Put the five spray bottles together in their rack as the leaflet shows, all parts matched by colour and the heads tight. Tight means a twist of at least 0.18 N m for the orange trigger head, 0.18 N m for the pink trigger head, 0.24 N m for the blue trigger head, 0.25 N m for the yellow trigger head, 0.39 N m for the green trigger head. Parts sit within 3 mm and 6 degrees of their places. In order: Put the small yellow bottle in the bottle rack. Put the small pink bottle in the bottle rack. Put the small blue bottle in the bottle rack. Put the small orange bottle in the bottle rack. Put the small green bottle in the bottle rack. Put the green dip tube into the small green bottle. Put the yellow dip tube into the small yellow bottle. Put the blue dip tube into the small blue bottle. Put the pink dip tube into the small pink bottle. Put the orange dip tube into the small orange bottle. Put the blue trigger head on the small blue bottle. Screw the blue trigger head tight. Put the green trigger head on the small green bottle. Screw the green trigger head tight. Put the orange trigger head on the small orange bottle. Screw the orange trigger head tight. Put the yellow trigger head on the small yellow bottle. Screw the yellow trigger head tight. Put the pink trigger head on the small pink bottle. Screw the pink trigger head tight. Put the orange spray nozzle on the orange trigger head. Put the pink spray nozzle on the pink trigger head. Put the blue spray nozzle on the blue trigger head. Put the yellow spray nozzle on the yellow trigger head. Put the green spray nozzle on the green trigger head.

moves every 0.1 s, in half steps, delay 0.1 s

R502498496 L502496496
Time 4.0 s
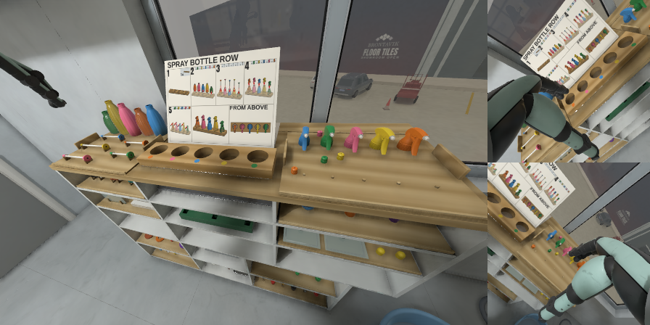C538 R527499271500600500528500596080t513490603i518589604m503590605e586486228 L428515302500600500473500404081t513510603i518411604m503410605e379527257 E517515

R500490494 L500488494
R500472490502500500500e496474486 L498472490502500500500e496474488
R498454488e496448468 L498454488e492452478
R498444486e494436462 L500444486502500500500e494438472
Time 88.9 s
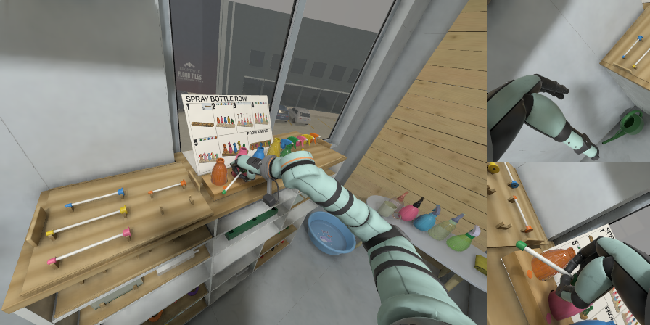C533 R515578356479585548418458539000t514530590i516545592m506537556e609582305 L390523239500600500551500414081t513510603i518411604m503410605e395527163 E469519

R584468550533484484500
R584466550533484484500
R584468548533484484500e517506475
R584470548533484482500e507512484
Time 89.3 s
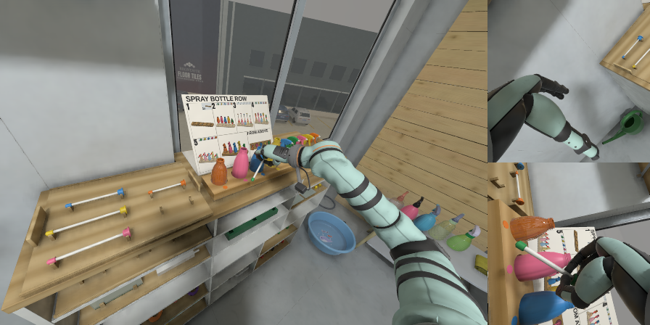C533 R534571369479572566410459517000t514530590i516545592m506537556e616581297 L390523239500600500551500414081t513510603i518411604m503410605e395527163 E469519

R584470550531482483500e500514494
R584468552533482484500
R584468552533484484500
R575468557533484484500
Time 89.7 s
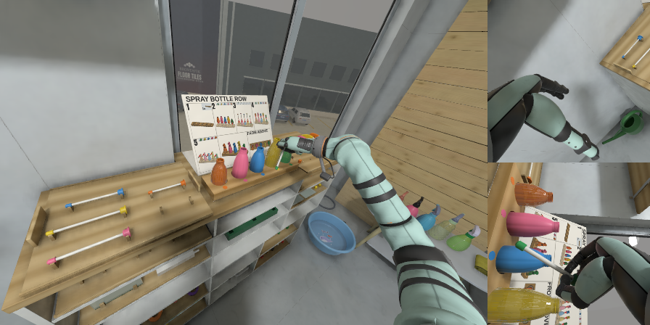C533 R550565380476558578406466497000t514530590i516545592m506537556e616584297 L390523239500600500551500414081t513510603i518411604m503410605e395527163 E469519

R561470563533484484500
R543476576533484482500
R524480589533484482500
R512484590529486485500
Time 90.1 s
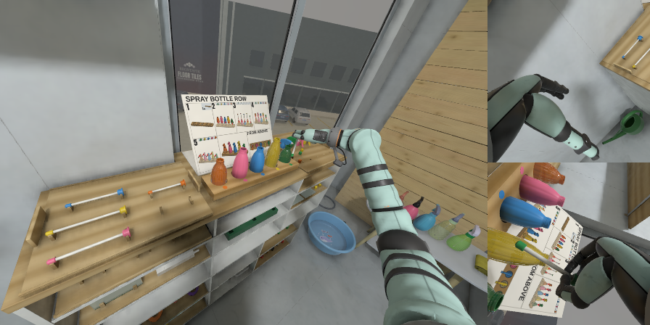C533 R564558399469537588405481475000t514530590i516545592m506537556e604580309 L390523239500600500551500414081t513510603i518411604m503410605e395527163 E469519

R508490580525490487500
R505494558520494491500
R504498534510498494500
R503500514504500496500
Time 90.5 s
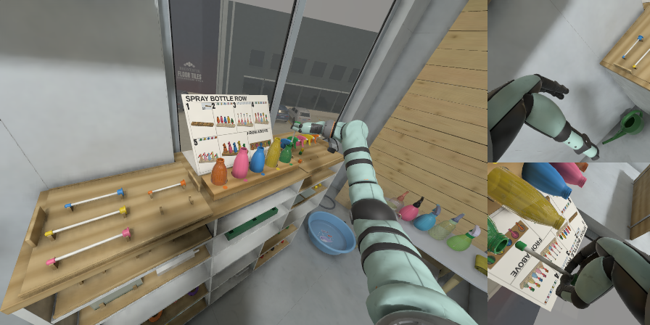C533 R565556415464524590407492465000t514530590i516545592m506537556e593571318 L390523239500600500551500414081t513510603i518411604m503410605e395527162 E469519

R500498502
hold
hold
Rm500500501
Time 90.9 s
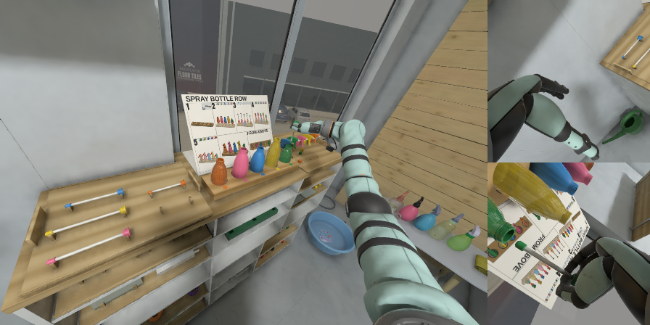C533 R565557416464523590407493465000t514530590i516545592m506537556e592570319 L390523239500600500551500414081t513510603i518411604m503410605e395527162 E469519

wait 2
R498496496
hold
R498496496
hold
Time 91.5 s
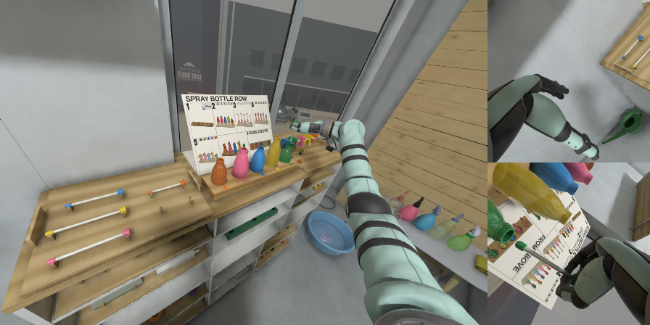C533 R564557416464523590407493465000t514530590i516545592m506537557e592571319 L390523239500600500551500414081t513510603i518411604m503410605e395527162 E469519

R500496496
hold
R502500496500500502500
R502506496502500504500
R502516496502500504500
R502524494500500504500
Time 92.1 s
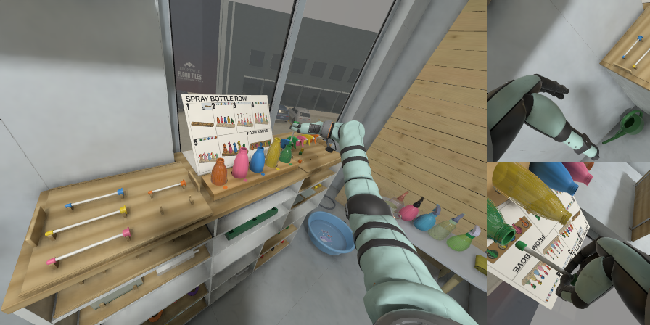C533 R565558416464522591407492465000t514530590i516545592m506537557e592572319 L390523239500600500551500414081t513510603i518411604m503410605e395527163 E469519

R502534494
R502544494
R500550494
R500546496
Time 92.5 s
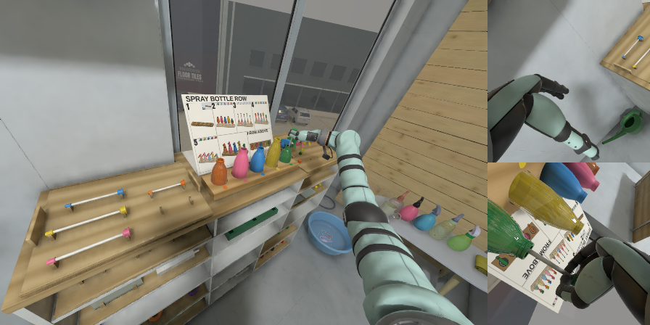C533 R565567415464522591407490465000t514530590i516545592m506537557e593580316 L390523239500600500551500414081t513510603i518411604m503410605e395527162 E469519

R500536496
R502526494
R502514494
R500506496t500502499i500499499
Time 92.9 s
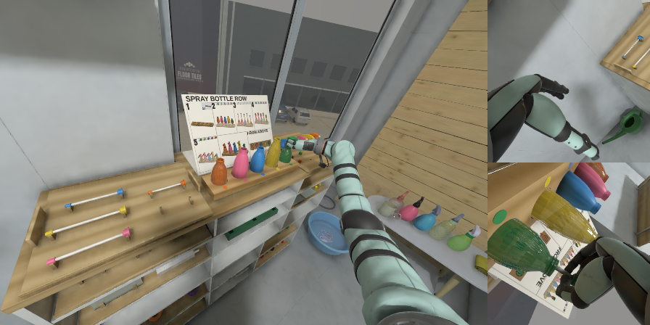C533 R565576415464522591407490465000t514530590i516545592m506537557e592583315 L390523239500600500551500414081t513510603i518411604m503410605e395527162 E469519

Rt500501500i500499500
Rt500499500i500501500
Rt500498500i500501500
Rt500498500i500502500
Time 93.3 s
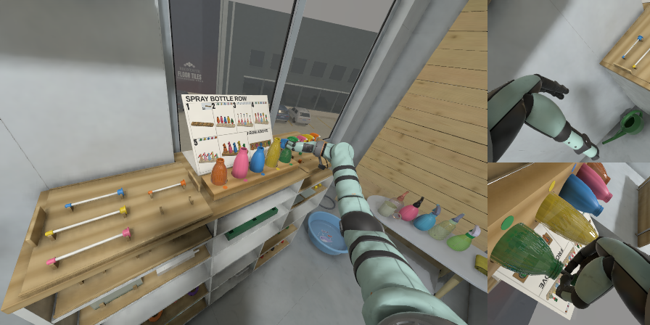C533 R565577415464522591407490465000t514529591i516546592m506537557e592584315 L390523239500600500551500414081t513510603i518411604m503410605e395527162 E469519

Rt500497500i499503500
Rt500494500i499508499m500500501
Rt499489500i498513499m500499503
Rt500492501
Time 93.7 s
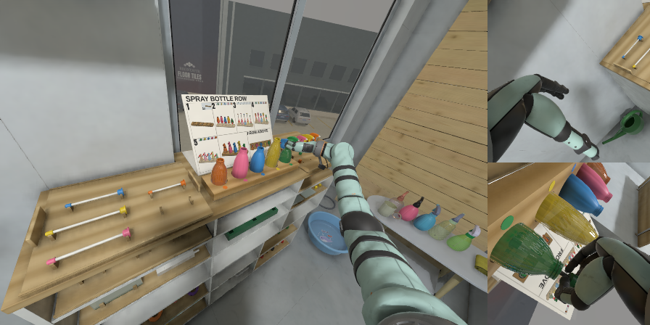C533 R565577415464522591407490465007t514524591i515552592m506537557e592584315 L390523239500600500551500414081t513510603i518411604m503410605e395527163 E469519

Rt500496500m500500504
Ri500502500
hold
hold
